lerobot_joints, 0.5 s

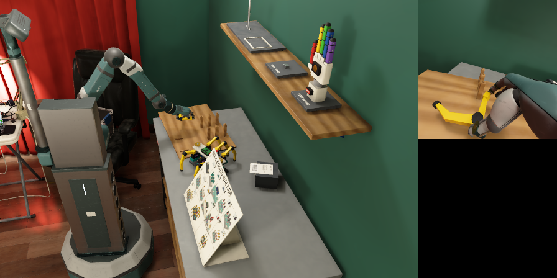R joints 69 31 121 -21 35, 297 -524 97, 43 -15 -89, -11 -99 11, 51, tips 16 2 125, 15 91 126, 7 45 63. Torso joints 602. Base. Camera -1552 -529 1258, 81 -6 -58, -7 -100 0
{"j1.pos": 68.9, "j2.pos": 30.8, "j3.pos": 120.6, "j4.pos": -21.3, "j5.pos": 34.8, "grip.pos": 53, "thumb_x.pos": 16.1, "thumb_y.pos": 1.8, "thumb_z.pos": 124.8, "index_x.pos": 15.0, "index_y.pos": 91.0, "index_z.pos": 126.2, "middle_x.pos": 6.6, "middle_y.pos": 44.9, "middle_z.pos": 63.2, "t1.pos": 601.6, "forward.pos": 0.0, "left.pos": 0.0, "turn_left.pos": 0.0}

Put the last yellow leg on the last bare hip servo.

{"j1.pos": 68.2, "j2.pos": 27.7, "j3.pos": 121.2, "j4.pos": -19.1, "j5.pos": 15.5, "grip.pos": 37, "thumb_x.pos": 17.6, "thumb_y.pos": 18.9, "thumb_z.pos": 124.8, "index_x.pos": 16.3, "index_y.pos": 74.8, "index_z.pos": 126.6, "middle_x.pos": 6.6, "middle_y.pos": 45.3, "middle_z.pos": 62.7, "t1.pos": 601.6, "forward.pos": 0.1, "left.pos": 0.0, "turn_left.pos": 0.0}
